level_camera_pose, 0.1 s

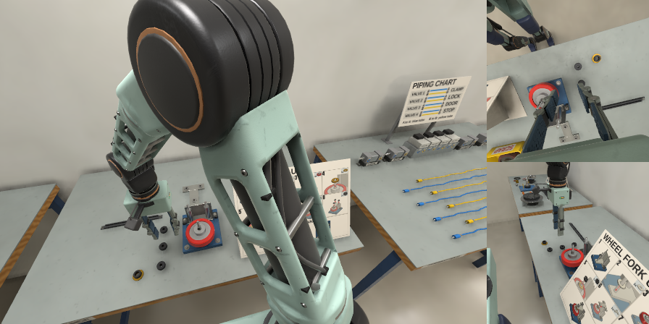R -237 554 318, 0 100 0, -97 0 -23, 48. Base. Camera 715, 0 66 75, 100 0 0
R441639330500600500403500477048 B500500500

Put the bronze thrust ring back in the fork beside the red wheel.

R429645322500600500403499477048
